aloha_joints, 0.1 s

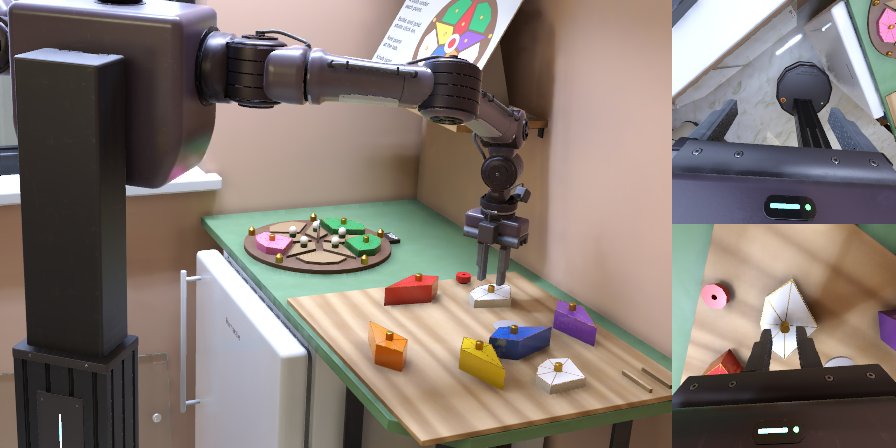R joints 85 82 -108 74 -67 5 -78, 389 -591 59, 0 0 -100, -32 -95 0, 28. L joints -9 139 43 124 -77 53 154, 358 216 415, 0 0 -100, 0 -100 0, 110. Torso joints 842. Base. Camera -1447 -763 755, 92 24 -32, 27 -96 5
[-0.153, 2.421, 0.751, 2.162, -1.337, 0.932, 2.689, 1.00, 1.484, 1.433, -1.890, 1.291, -1.174, 0.095, -1.364, 0.26, 0.842, 0.000, 0.000, 0.000]

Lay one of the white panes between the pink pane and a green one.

[-0.154, 2.422, 0.752, 2.161, -1.337, 0.932, 2.689, 1.00, 1.475, 1.423, -1.893, 1.278, -1.165, 0.101, -1.366, 0.26, 0.842, 0.000, 0.000, 0.000]
